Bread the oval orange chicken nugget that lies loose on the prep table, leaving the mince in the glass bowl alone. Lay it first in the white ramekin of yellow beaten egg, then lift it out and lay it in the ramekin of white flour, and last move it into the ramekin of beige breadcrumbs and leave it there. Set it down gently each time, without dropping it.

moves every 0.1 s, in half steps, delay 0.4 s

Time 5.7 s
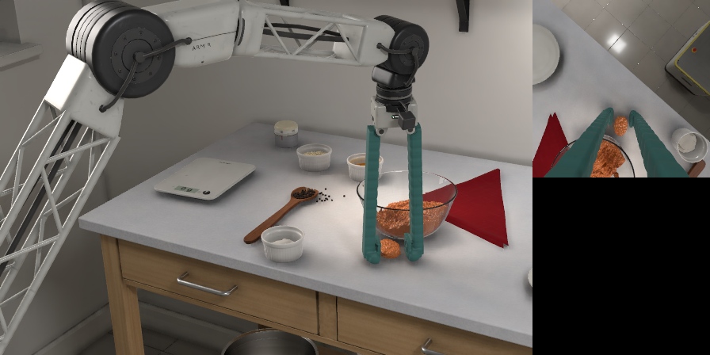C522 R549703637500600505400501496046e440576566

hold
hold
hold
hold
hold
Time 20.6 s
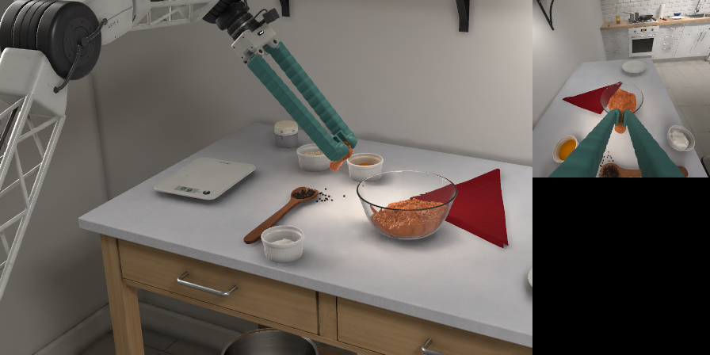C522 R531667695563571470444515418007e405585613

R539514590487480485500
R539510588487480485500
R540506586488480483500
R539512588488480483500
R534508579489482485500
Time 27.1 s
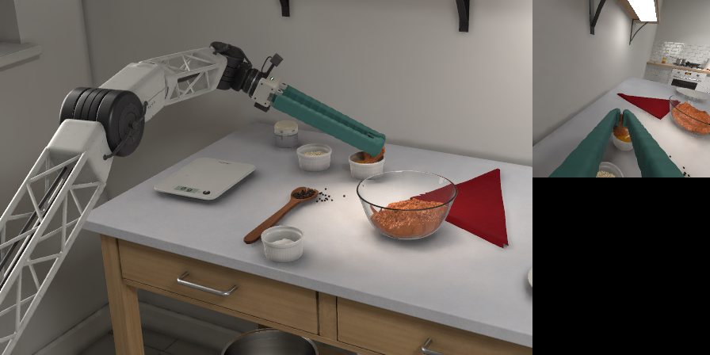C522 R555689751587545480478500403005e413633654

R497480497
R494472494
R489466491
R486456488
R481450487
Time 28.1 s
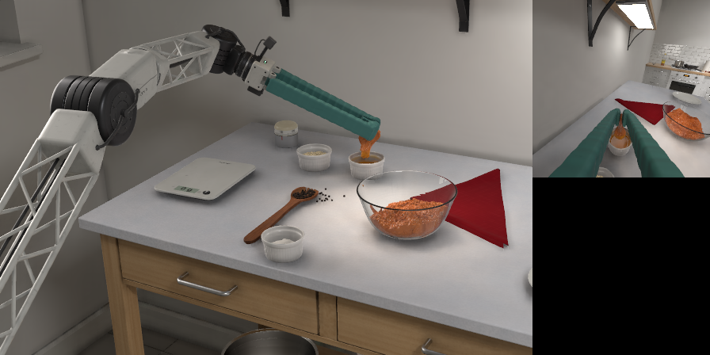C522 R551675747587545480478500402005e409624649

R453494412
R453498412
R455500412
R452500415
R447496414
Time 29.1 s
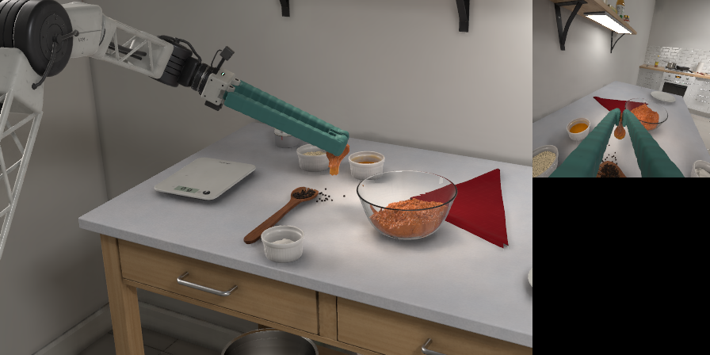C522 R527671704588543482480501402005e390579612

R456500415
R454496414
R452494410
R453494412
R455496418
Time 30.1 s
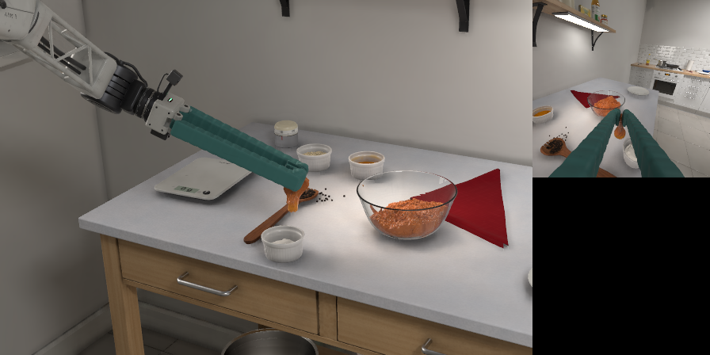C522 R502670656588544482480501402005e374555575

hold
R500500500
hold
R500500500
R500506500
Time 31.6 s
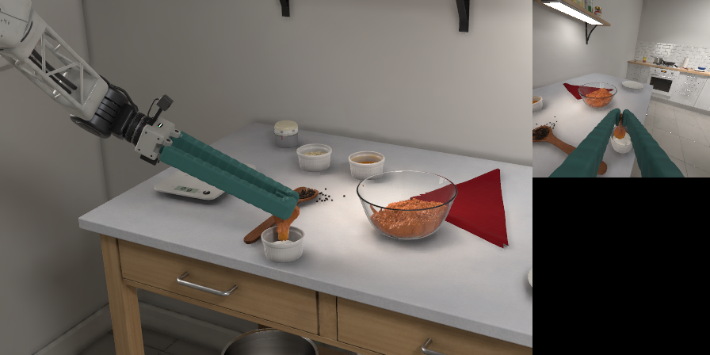C522 R500683652587545480478500403005e374556577

R509506508500500500540
R503502503500500500540
R501500502500498500540
R500498500500498500540
R500498500500500500540
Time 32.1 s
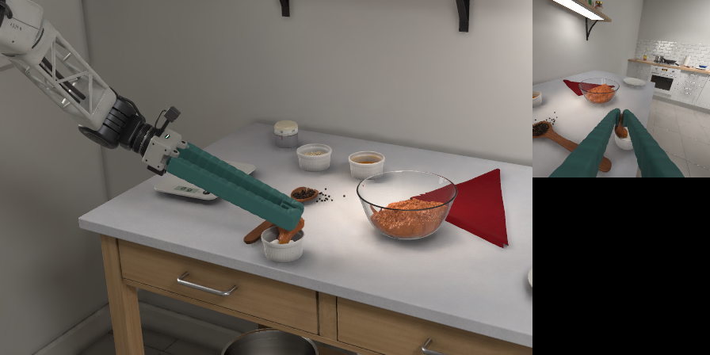C522 R502688654587545480477500403005e377559582

R500500500500500500540
R500500500500500500540
R500500500500500500534
R500500500
hold
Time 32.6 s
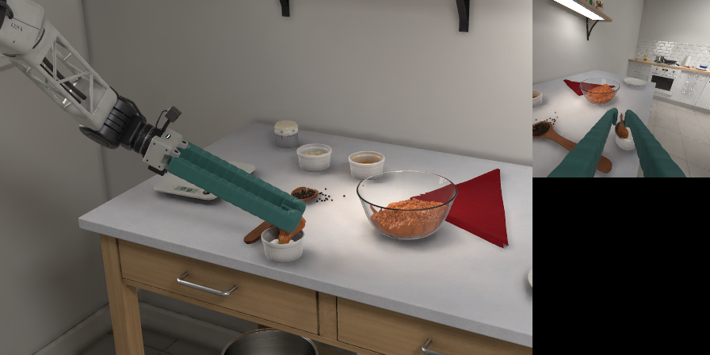C522 R502688654587546480478499402031e377559582

hold
hold
hold
hold
hold
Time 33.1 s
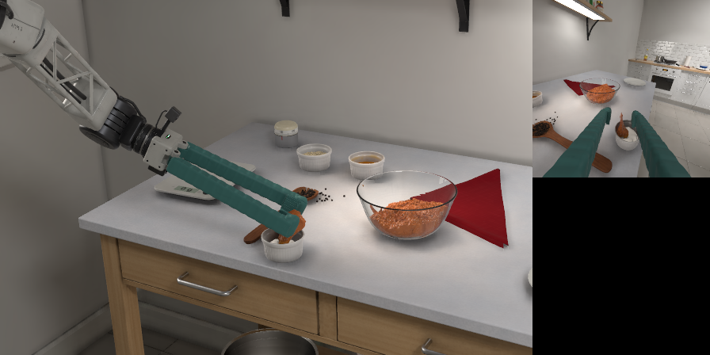C522 R502688654587546480478499402065e377559582

hold
R500500500500500500460
R500500500500500500460
R500500500500500500460
hold
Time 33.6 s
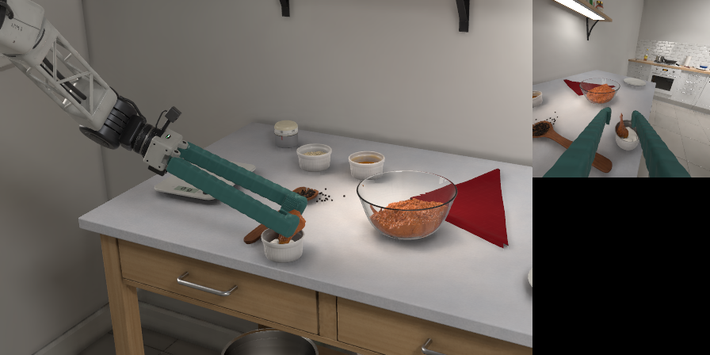C522 R502688654587546480478499402065e377559582

hold
R500498500500500500460
R500498500500500500460
R500500500500500500460
R500500500500500500464
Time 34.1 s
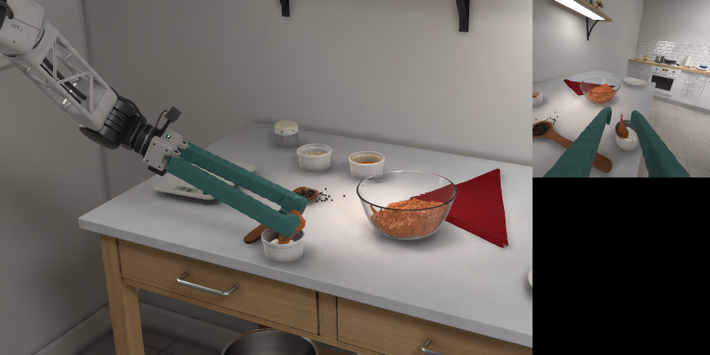C522 R502688654587546480478499402054e377559582

hold
R499500498
hold
R500500500
hold
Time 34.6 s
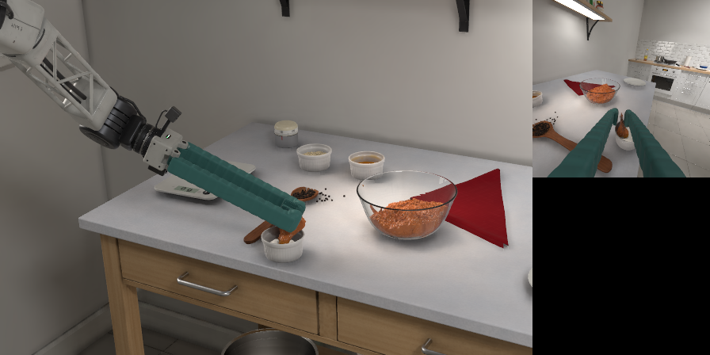C522 R502688654587546480478499402010e377559582

hold
hold
hold
hold
R502496499
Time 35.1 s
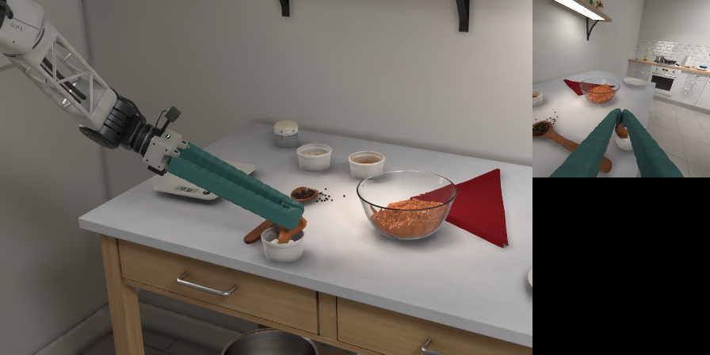C522 R502688654587546480478499402000e377559582

R502492499
R499488498
R496482495
R493472490
R489466485
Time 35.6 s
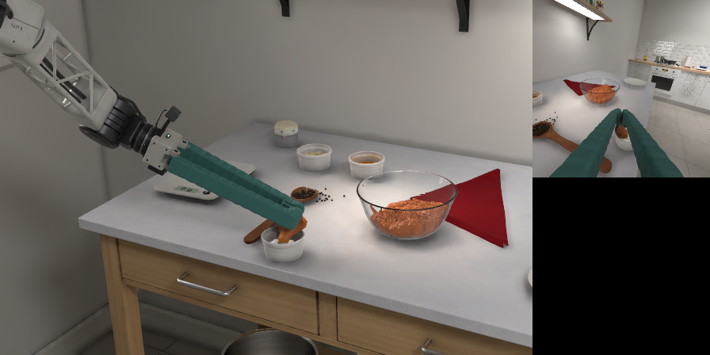C522 R502687654587546480478499402000e376558581

R489458485
R491452490
R493452504
R498456521
R505468542499498498500
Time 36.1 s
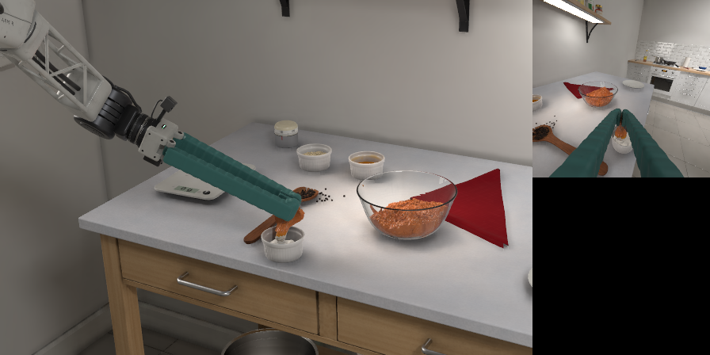C522 R500680651587546480478500402000e374555575

R512480563
R516490583499496498500
R520498594
R516498598501494497500
R515496598501492497500
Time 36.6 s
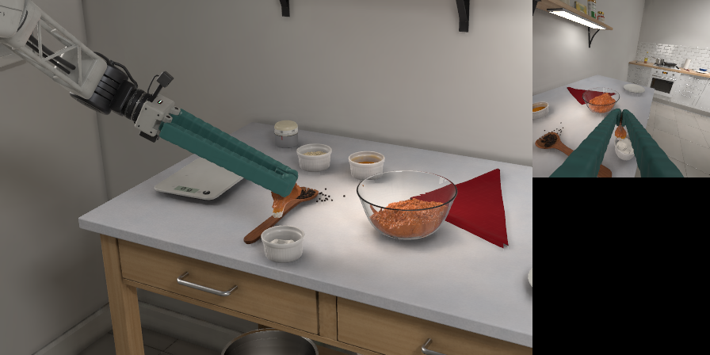C522 R500670660587546481479499402000e373555575

R511494595501492497500
R512500597501492497500
R511502595
R513502593501492497500
R516500596
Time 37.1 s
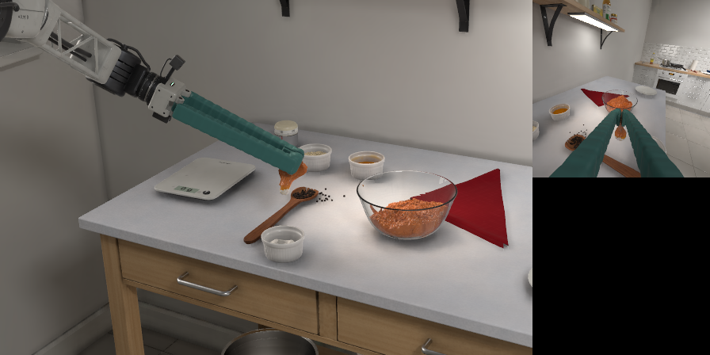C522 R505669685587546483482499402000e377564593

R518496597503492497500
R519500599501492497500
R517496593501492496500
R520500594501492496500
R524500593503492495500
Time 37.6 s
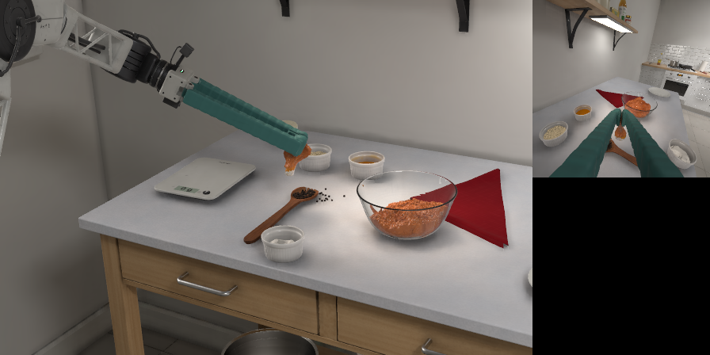C522 R508669712587547486485499401000e381575610

R524500593503492497500
R519498593501492497500
R516496596501492496500
R512498597503492495500
R510498585503492495500
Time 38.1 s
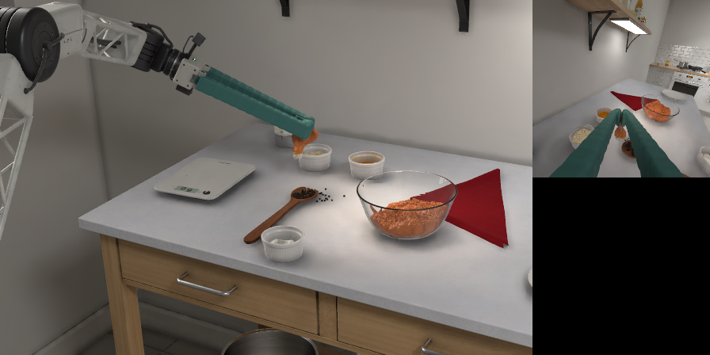C522 R514669739588547490489499401000e386590628

R509498568
R510500549501494496500
R508502531
R504498513
hold
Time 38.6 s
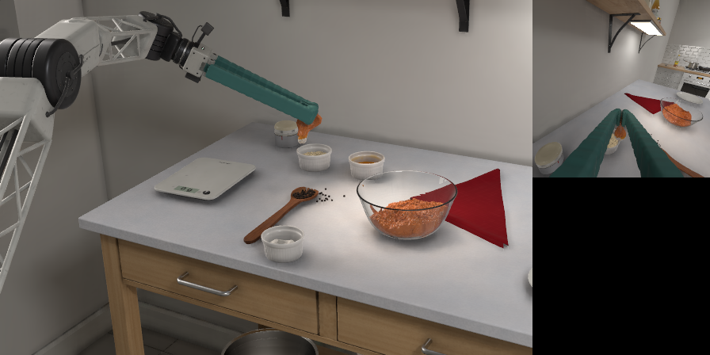C522 R517669760588547493493499400000e389608644

R502498499501498497500
hold
R500498500502498499500
R500502500
R503510501
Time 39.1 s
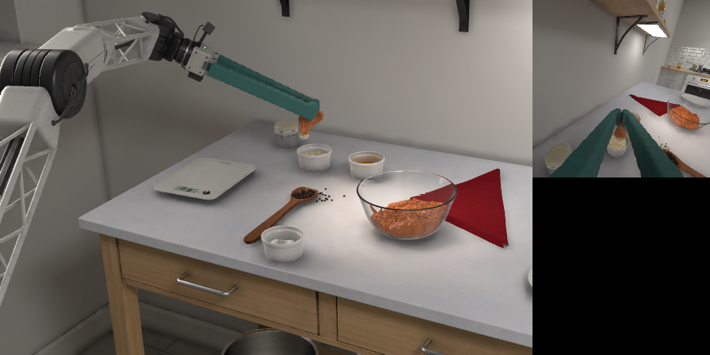C522 R518669764589546495495499400000e389611646

R507526502
R509532501
R509540501501500502500
R509546503501500504500
R511546501501500510500
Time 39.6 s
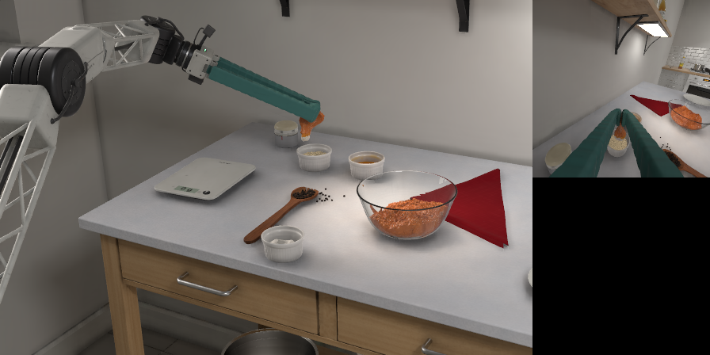C522 R518672765589545496495500400000e389610646

R510540497500500519500
R511530494500498527500
R511526496502498533500
R515522495502500533500
R514520498503500528500
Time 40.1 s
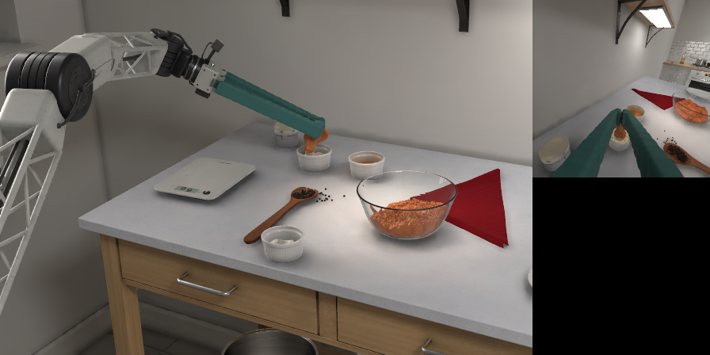C522 R521683765586551496495500400000e393613647

R512516498503500522500
R508510499500498515500
R506510500501498508500
hold
hold
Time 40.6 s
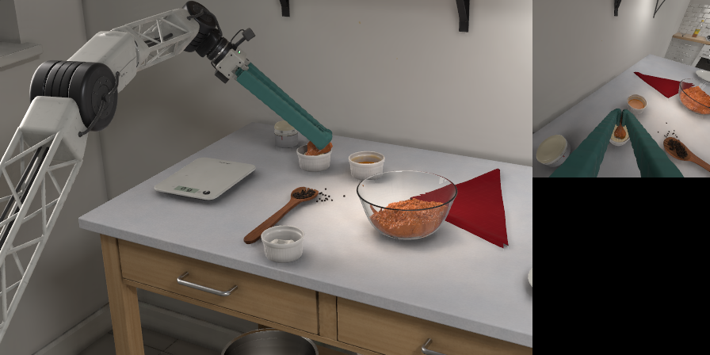C522 R524689764570572497495501400000e404619648

hold
hold
R502500499500500500540
R502500499500500500540
R500500500500500500540
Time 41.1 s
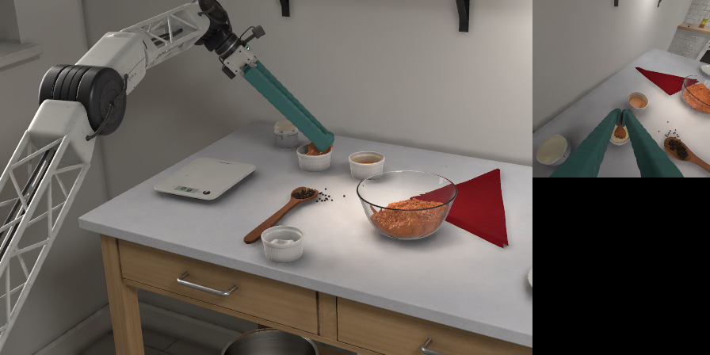C522 R525690764567574498496501400000e406620648

R500500500500500500540
R500500500500500500540
R500500500500500500540
R500498500500500500532
hold
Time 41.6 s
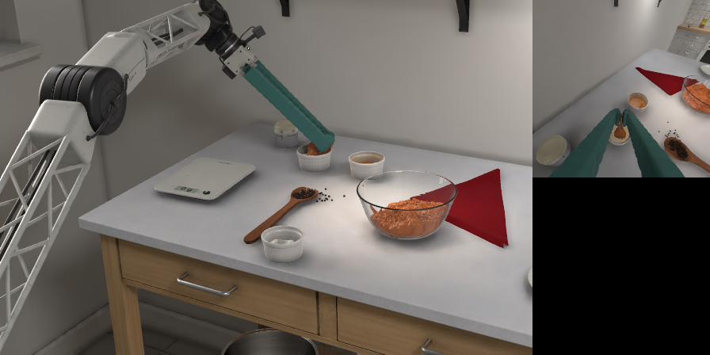C522 R525690764567574498496500400018e406620648

hold
hold
R500496500
R500492500
R500482500
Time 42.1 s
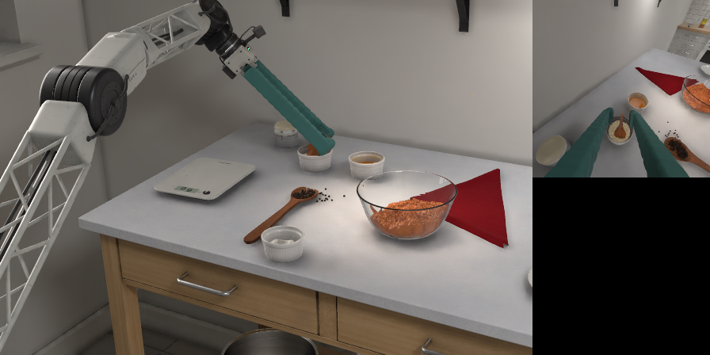C522 R525690764567574498496500400055e406620648

R497472499
R489460497
R477448499
R466438500
R456440501
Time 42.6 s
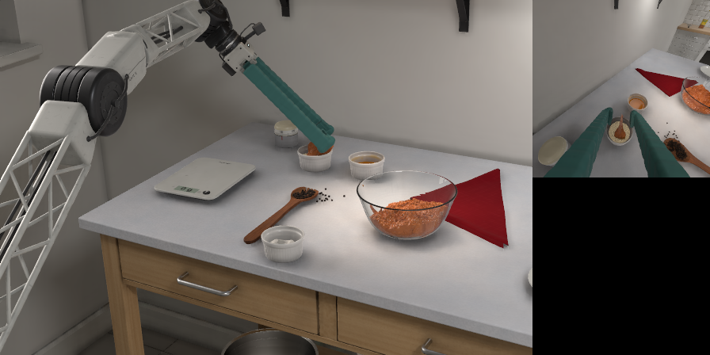C522 R525685764567574498496501400055e406621648

R454446502
R459456503
R466468500
R477478501
R489486499
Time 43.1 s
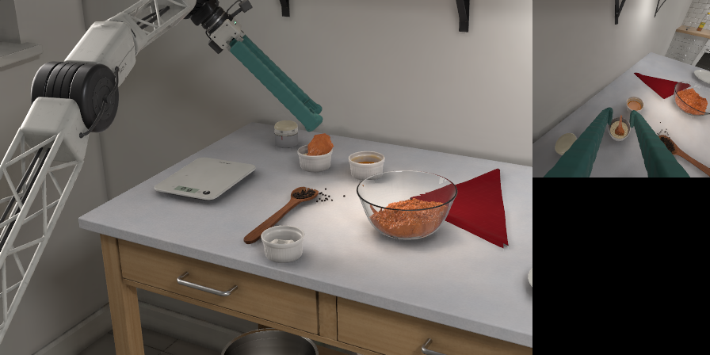C522 R514670764567574498496501400055e401618648

hold
hold
hold
hold
hold
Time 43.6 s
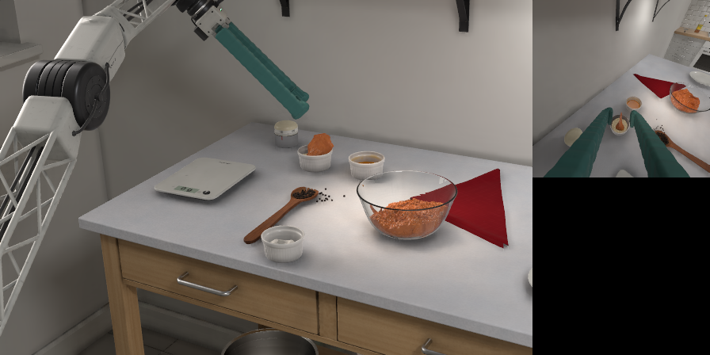C522 R510666764567574498496501400055e399618649

hold
hold
hold
hold
hold
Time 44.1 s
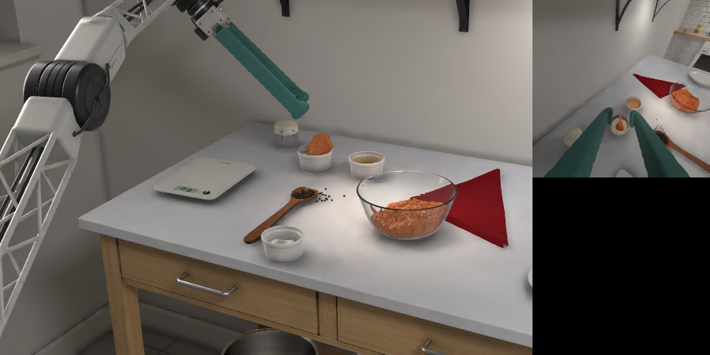C522 R510666764567574498496500400055e399618649

hold
hold
hold
hold
hold
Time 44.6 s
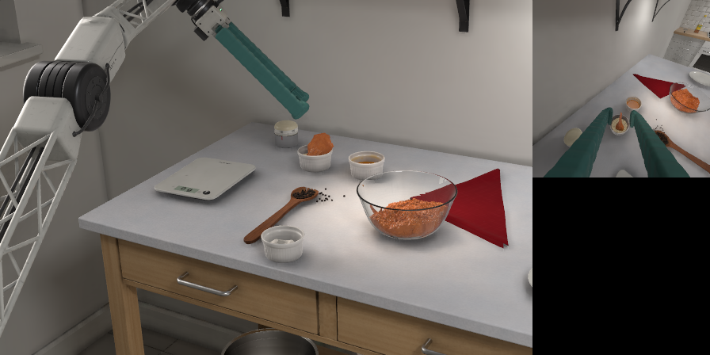C522 R510666764567574498496500400055e399618649

hold
hold
hold
hold
hold
